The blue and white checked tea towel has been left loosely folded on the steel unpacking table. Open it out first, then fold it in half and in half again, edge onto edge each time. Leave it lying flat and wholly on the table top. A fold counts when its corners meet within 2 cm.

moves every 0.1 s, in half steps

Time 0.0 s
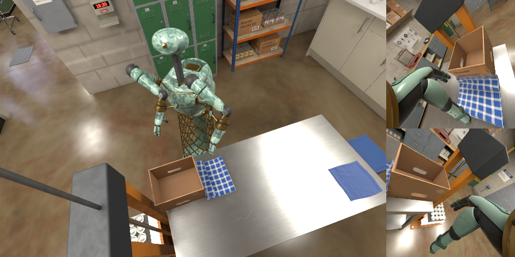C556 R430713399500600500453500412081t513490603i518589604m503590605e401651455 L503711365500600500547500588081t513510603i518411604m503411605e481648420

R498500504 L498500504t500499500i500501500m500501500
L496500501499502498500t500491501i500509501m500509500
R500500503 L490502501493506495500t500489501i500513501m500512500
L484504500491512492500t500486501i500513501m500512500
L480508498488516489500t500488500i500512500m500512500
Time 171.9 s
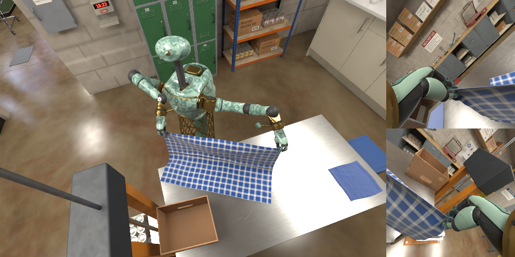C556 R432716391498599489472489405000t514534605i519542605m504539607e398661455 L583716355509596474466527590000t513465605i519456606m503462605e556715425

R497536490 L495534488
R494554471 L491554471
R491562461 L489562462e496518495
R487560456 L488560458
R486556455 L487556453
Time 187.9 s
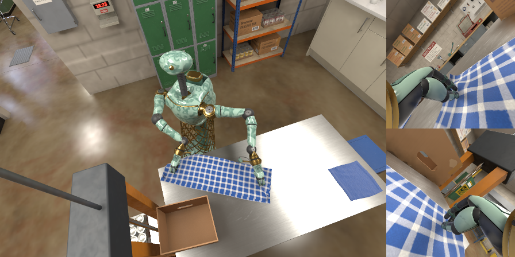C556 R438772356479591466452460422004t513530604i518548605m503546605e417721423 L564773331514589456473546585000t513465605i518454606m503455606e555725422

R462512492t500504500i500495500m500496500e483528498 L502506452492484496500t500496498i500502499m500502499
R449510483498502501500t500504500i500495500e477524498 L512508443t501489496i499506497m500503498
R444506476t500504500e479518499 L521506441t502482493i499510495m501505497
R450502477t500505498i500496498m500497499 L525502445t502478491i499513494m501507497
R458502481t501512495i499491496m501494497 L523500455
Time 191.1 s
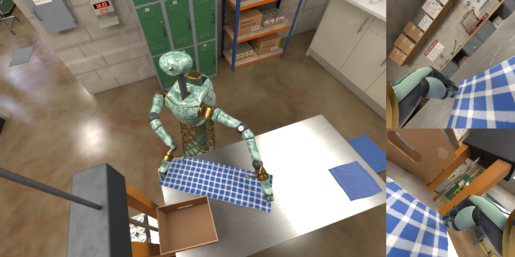C556 R423770347480591464452458422000t513539603i519543606m505537604e412716424 L570771309514589457473546585000t512458603i519455605m504459605e544725399

R523488509502488496500m499498497 L490486535508514501500t502486492i498513494m500505497
R528496505502486496500 L495492541510518499500
R531502503502484493500m499498498 L499492545513518500500t502485492e465446477
R538502505501482492500t502511495i498489495m500499499 L494496549515520503500t502489495i497509496m500503498e469462482
R545500507501480492500t501502499i499495498m500502501 L488500554520524502500t500498499i498503499m499500500
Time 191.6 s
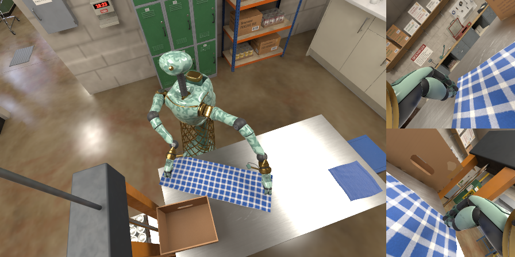C556 R433769347490592463463462415000t512540603i519542605m503538603e412714424 L569769319507593465489536593000t513459603i519455605m504459604e538711397

R550500507501478492500t500498500i499498500m500503502 L489500559523528502500t500501500i498501500m499499501
R552500506502476490500 L489500559521530503500i499502500
R546506506502478490500i500497499 L488510554521528503500t500500499
R541516505501482492500 L488518549520524502500i500503499
R525526505501488494500t500500499 L491526533514516501500
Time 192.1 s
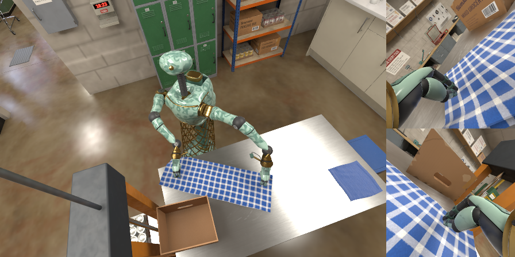C556 R446771347504593464477466409000t512537603i519542606m503539604e414716424 L566771332498598482512518598000t512461603i519455606m503459605e537708397

R509530505500494497500 L494530515
R501526504 L496526508
R498518504 L496518508
R498512507t500506498i499496498m500499500 L496508508t500497500i499503499m500499500
Rt501513495i498491496m500496499 L497508505t501490497i499508497m500502499
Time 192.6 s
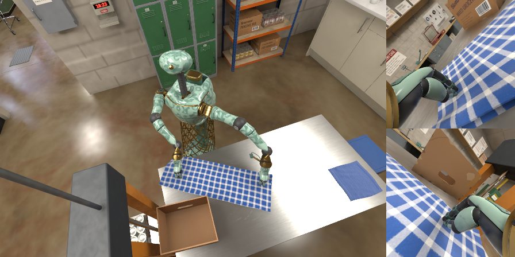C556 R447775348506593464478466409000t512536602i519541605m503539604e415719423 L566775334497598483513517598000t513460603i519455606m503459604e538711397

R497510500502498499500t502517493i498488494m500494498 L497508505t502483493i498513495m500504498
R493512498502496499500 L495508512500498500500t502483492i498513494
R486512496502494499500t504516493 L489508525502494499500t503484493i498513494m501505498
R481510493500492500500 L483508535503490500500
R476512486500488500500 L477508545503486500500e486458512
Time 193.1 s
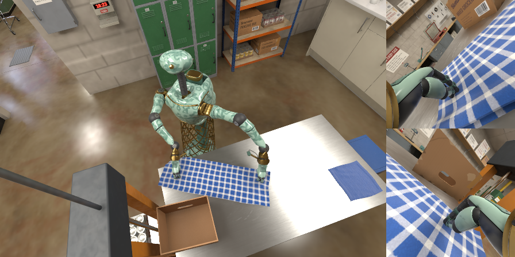C556 R444775346508593464484465408000t509538602i515537603m502538603e413719423 L564775339498598482508518598000t513454601i521460604m503461604e538706399

R470512483502484499500t506517493m502495498 L475506555503484500500i496509496m501504498e478456508
R470512483502482499500 L472506560503482500500e474458506
R470512483502482499500 L469506560503482500500e469464500
R473514483502484499500 L471506558506482501500i498510495e462472492
R476514484500484500500 L469506557506482501500e455478483
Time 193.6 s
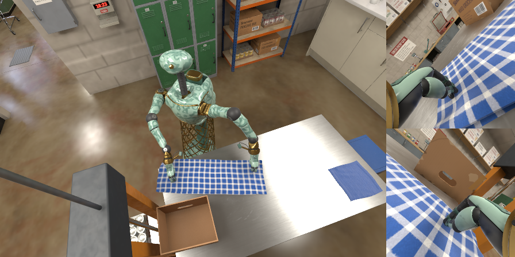C556 R438775342514593466499466406000t510538603i515537603m505539604e408721423 L557775355501599484491516598000t511452601i517459604m504465601e529694400

R477518488503484500500 L468506555503484500500e454486479
R477516488502484499500 L468506555503484500500m500498502e459490482
R475512479496486498500e530506496 L467506554504484499500e467490488
R476510481496484498500e540510495 L465506552506484501500e466494487
R484510487500484500500e527520495 L467506545504486502500e470500486
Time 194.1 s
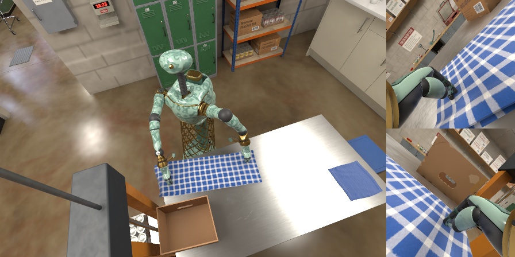C556 R433775339519592467514464408000t510538603i515537603m505539604e413721423 L549775370503599486476515596000t510453601i516459604m504466600e518690396

R488512495504488502500e509526495 L472504541503488500500
R490512498503492500500 L480504532503492500500
R493512501503494500500 L485506523501494502500
L490504513
hold
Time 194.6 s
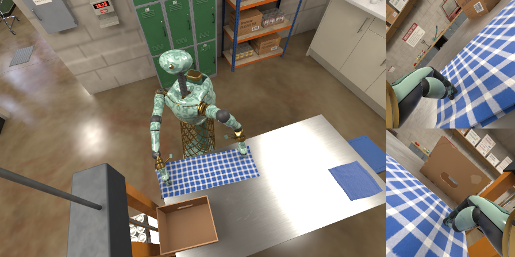C556 R432775338521593470520466408000t510538603i515537603m505539604e414724422 L545775376504599486470515594000t510452601i516459604m504466600e514689396

L497506503503500500500
hold
hold
hold
hold
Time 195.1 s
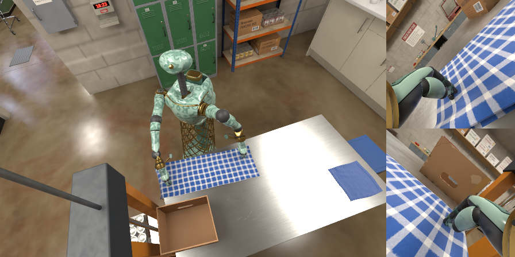C556 R432775338521593470519466408000t510538603i515537603m505539604e414724422 L545775376504599487471514595000t510452601i516459604m504466600e514689396

hold
hold
hold
hold
hold
hold
hold
hold
hold
hold
hold
hold
hold
hold
hold
hold
hold
hold
hold
hold
hold
hold
hold
hold
hold
hold
hold
hold
hold
hold
Ri501491496
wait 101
R497488503t504515494i500492496 L497482500t505491496i501509496m500497503
R497466503t503503499i501504501m499504501 L496458498t503504501i501500499m499487505
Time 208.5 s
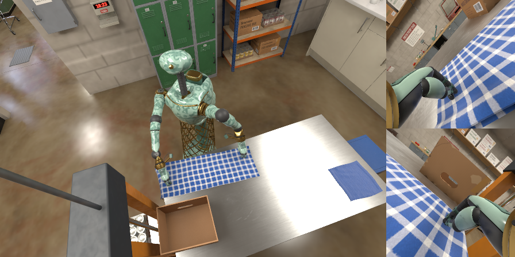C556 R432774338520593471520467408000t511539603i517538604m505540605e414723422 L545774376504599487471513595000t510452601i517459604m504466600e513688397

R501452504497496500500t502480503i501523504m499523503e494466505 L492448499499504498500t503523505i501483502m499471507
R508450516495492504500t501467502i501532502m499532501e488462507 L488452502497510497500t500541504i501469501m499462505
R517462527492486509500t502469502i502532500m499526500 L478468495498518494500t500541505i501473502m499465506
R527482529489480512500t500480499i499518498 L466484484496526493500t500536505i500477501
R532496528487476513500i499508498m500507499 L460496476497530490500t501517499i499491499m500489500
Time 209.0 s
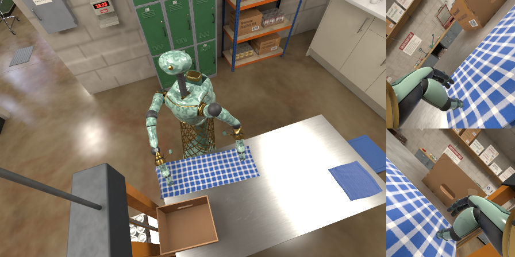C556 R435764340518593467531463412050t513509605i519573606m503570606e410712425 L540764373506599485484516597045t512488605i519430606m503431605e504681402

R534502529487474516500 L457502473497532490500
R533504530487474516500t500498500 L455502475497534490500
R533504530487474516500 L455500477495534491500
R534502531487474516500m500501500 L455500477495534491500
R534500531489474515500 L456500479497534490500
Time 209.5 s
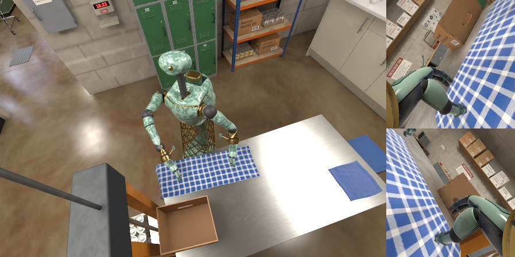C556 R445764347512591460557460428058t513504605i518575605m504574605e404712426 L528764365511597479517519597058t513496604i518426605m503426605e499682400

R533500530489474515500 L455500477495534488500
R533502530487474516500 L457502476494534490500
R533504530487474516500 L457502476495534491500
R534504529489474515500 L457502476497534490500
R534502529489474515500 L457500476497532490500
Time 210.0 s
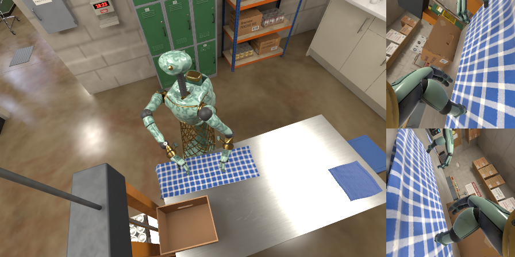C556 R455765353510587452579464450058t513504605i518575605m504575605e403712426 L516764357513595472549519585058t513496604i518426605m503426605e493684398

R533502530487474516500 L458500478495532491500
R533502530487474516500 L458500478495534491500
R532502528487474516500 L457500476497534490500
R532502528487474516500 L457502476497532490500
R534500529489474515500 L457502476495534491500
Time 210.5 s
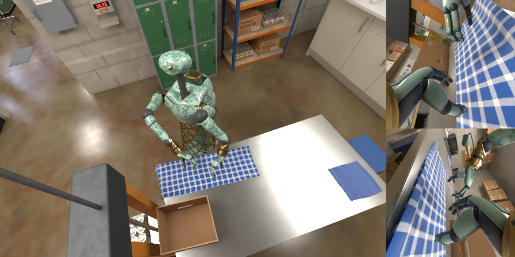C556 R464765360509582444593473476058t513504605i518575605m504575605e405711426 L504765350512593465575515565058t513496604i518426605m503426605e487687397

R534500529489474515500 L457500476495534491500
R533502530487474516500 L458500478495532488500
R532502528487474516500 L456500479495534488500
R532502528487474516500 L458500478495534491500
R529502525487476513500 L462500480496528493500
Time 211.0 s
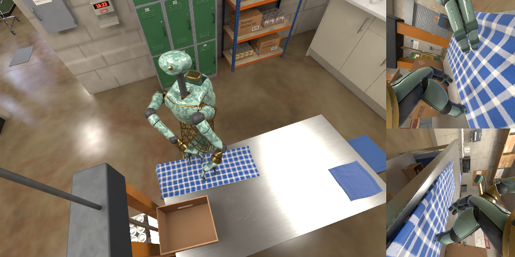C556 R474765367512577437599487502058t513504605i518575605m504575605e411708426 L492765342509590458593508536058t513496604i518426605m503426605e483690396

R524502522491480511500 L467500483496524493500
R518500519494486508500 L474500488498520494500
R514500514495488507500 L481500493497516497500
R509500511495492504500 L486500496497510497500
R505500509497494503500 L490500498499506498500
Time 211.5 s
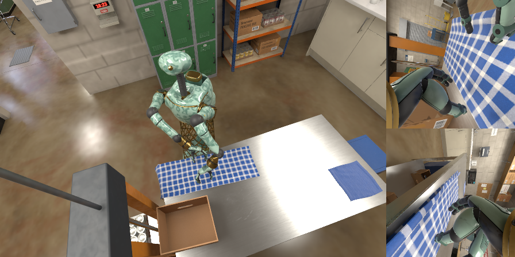C556 R479766370515573434598495517058t513504605i518575605m504575605e414708426 L485765338506589455598504520058t513496604i518426605m503426605e481692394

hold
hold
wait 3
L501498504
hold
hold
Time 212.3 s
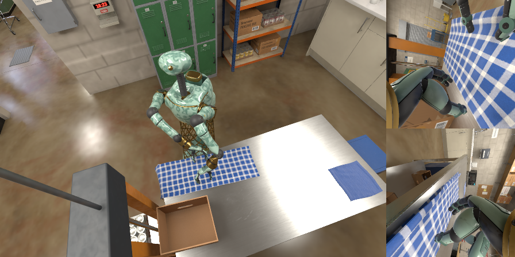C556 R479766370515573434598496518058t513504605i518575605m504575605e414708426 L485765338505589455598504518058t513496604i518426605m503426605e481692394

L500500503
hold
R501504504 L500504503499500498500
R502526506498500501500 L499528506
R502548506 L498552507497502500500
R501542504 L498546504
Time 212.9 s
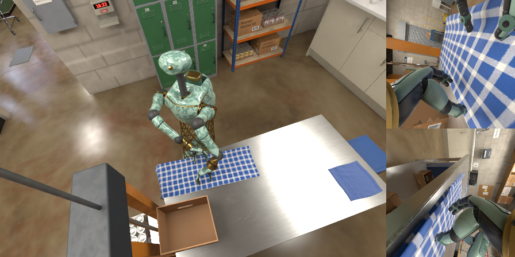C556 R480773371515573433598496518058t513504605i518575605m504575605e414712424 L485773338505588453598504518058t513496604i518426605m503426605e482695391

R498524504 L500526503
R498512504 L499512506e492518491
R499506506 L498506507e489518493
R498504504 L498506504
hold
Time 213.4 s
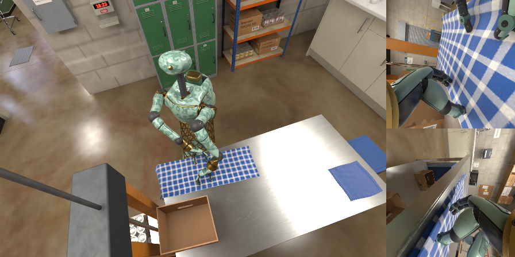C556 R480775371515573433598496518058t512504605i517575605m504575605e414715424 L485775338505588453598504518058t511496604i517426605m503426605e481698390

Li501499501
hold
Ri501499501 Lt502500501
Li502500500
hold
Lt503500500i502499500
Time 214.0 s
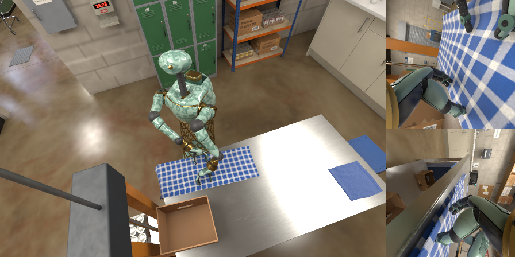C556 R480775371515573433598496518058t512504605i517575606m504575605e414715424 L485775338505588453598504518058t511496605i517426605m503426605e481699389

Rt501504500i501497500m500496500 Lt502498500i501503500m500504500
Rt501505500m500495500 Lt501497500i501505500m500505500
Rm500495500 L500504503t501496500m500505500
Rt500505500i501496500m500495500 Li500505500m500505500
R500504500m500495500 Lt501496500i500505500m500505500
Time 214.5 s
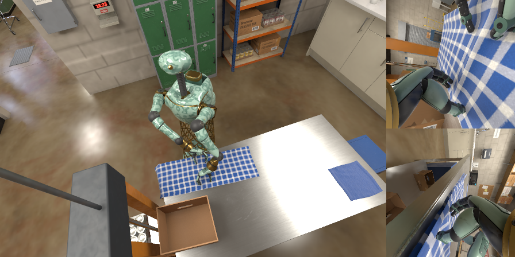C556 R480775371515573433598496518050t512508604i517574605m504569606e414715424 L485775338505588453598504518052t511494605i517428605m503431605e481699389

Rt500504500m500495500 Lt501496500i501505500m500505500
Rt501504500i501495500m500495500 Lt501496500i501505500m500505500
Rt501504500m500494500 Lt501496500i501505500m500505500
Rt501504500m500495500 Lt501495500i501505500m500505500
Rt500504500i501495500m500494500 Li501505500m500505500
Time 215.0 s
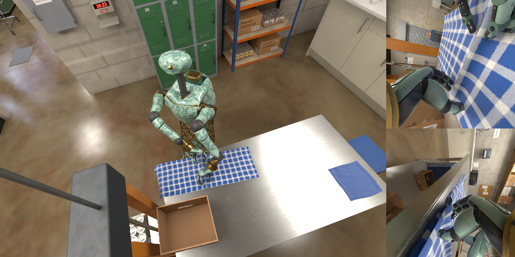C556 R480775371515573433598496518039t512514604i517571605m504560606e414716424 L485775338505588453598504518041t511489604i517433605m503440605e481699389

Rt500504500m500494500 Lt501495500i501505500m500505500
Rt500504500i501495500m500494500 Lt501495500m500505500
Rt501504500i501495500m500494500 L500504503t501495500i501505500m500505500
R498504501500500503500t501504500i501495500m500494500 Lt501495500m500505500
Rt501504500i501495500m500494500 Lt501495500i501504500m500505500
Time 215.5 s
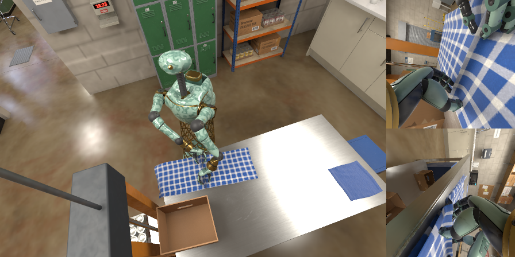C556 R480775371515573433598496518029t512519605i516568605m504551606e414716424 L485775338505588453598504518029t512484605i517436605m503447605e481699390

Rt500504500m500494500 Lt501495500i501504500m500505500
Rt500505500i501495500m500494499 L500504503t501495500i500504500m500505500
Rt500505500m500494499 Lt501495500i500504500m500505500
Rt500505500i501500500m500494500 Lt501495500i500504500m500505500
R500506500t500505500m500495500 Lt501495500i501504500m500505500
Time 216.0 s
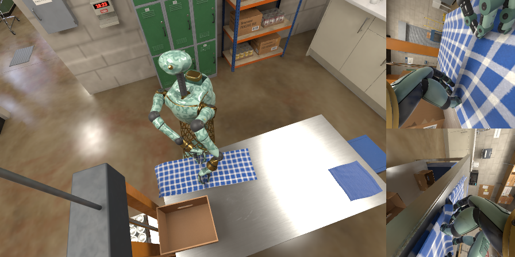C556 R480775371515573433598496518017t512525605i516567605m504542606e414715424 L485775338505588453598504518018t512478605i517440605m503455605e481699390

Rt500505500m500495500 Lt500495500i501504500m500506500
R498504501t501505500 Lt500494500i501504500m500506500
Rt501506500 Lt500494499i501504500m500506499
Rt501506499 Lt500494499i501504500
R501506502t501507499 L503504503t501494500i500505500
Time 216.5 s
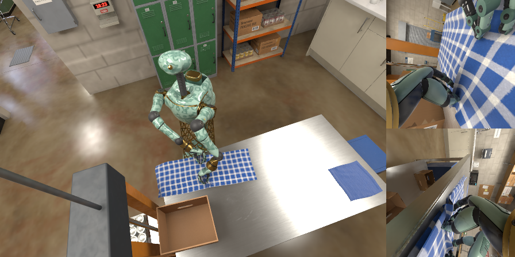C556 R480775371515573433598496518012t512529605i516568605m503540606e414715424 L484775338505588453598504518008t512473605i517444605m502460606e481699390

Rt500507499m500497499
Rt501503499 L501504502t501493500i500505500
Rt502512496i501493500m500494497 Lt500491499i501505500
Rt503521491i501487498m501491494 Lt500496499i501506500
R500506500t503526488i501483497m502489493 Lt501490497i500505499m501504498
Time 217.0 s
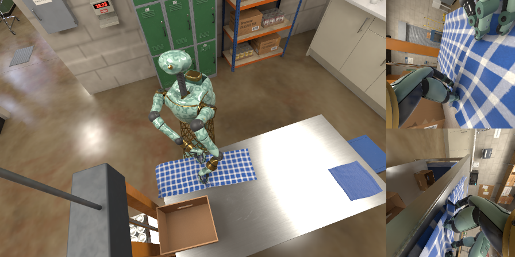C556 R480775371515573433598496518004t514535604i516562604m502540606e415716424 L485774339505588453598504518005t512471606i518447606m502459607e481698390

Rm502489494 Lt502481493i500511496m502508496
Lt503472488i499516493m502510494
L501504502t503470486i499516493m502512493
Rt500518491 Lt503471487
hold
Ri500493499
hold
Rt500518491
Ri501492498 L500502500
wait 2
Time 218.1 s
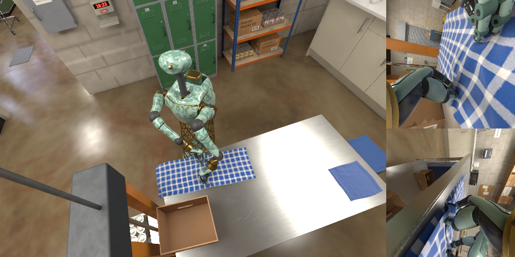C556 R480775370515572433598496518000t516539603i517556604m503541607e415716424 L485774339505588453598504518000t512468605i516453604m502458607e481698390

Rt500519491i500492498
hold
hold
Rt500519490
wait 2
R500498503e504494499 L498494501e499492498
R500482503e504480499 L498478501e499478498
R501464504e502464499 L501460502e498464501
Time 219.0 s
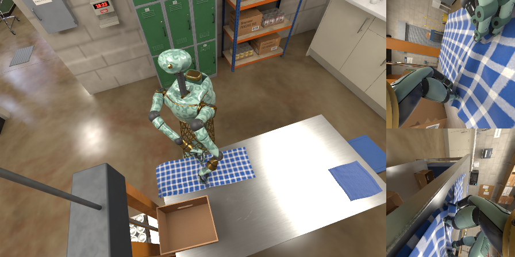C556 R480772369515573433598497518000t517542602i517555604m503539606e415713424 L485772338505588453598504518000t513468605i516454604m502458607e481696390

R501450510i500492498e501454502 L499446506e500456503
R499450511e501456502 L499448508e500458500
R498454507e502462499 L499454508e500464497
R498460504i500490497m500499499e503468497 L498460504e501466494
R500462503e503468497 L498462501e502466493
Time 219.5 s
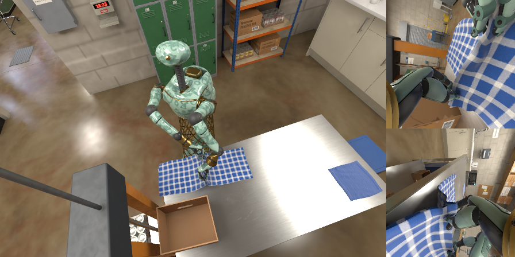C556 R480759370515573433598497518000t515545601i517558605m504530601e415700424 L485758339505588453598504518000t513468605i516454604m502458607e481683391

R498468501e503472497 L500468500e504470492
R500480503t500513493e502484496 L500480503e502482490
hold
hold
hold
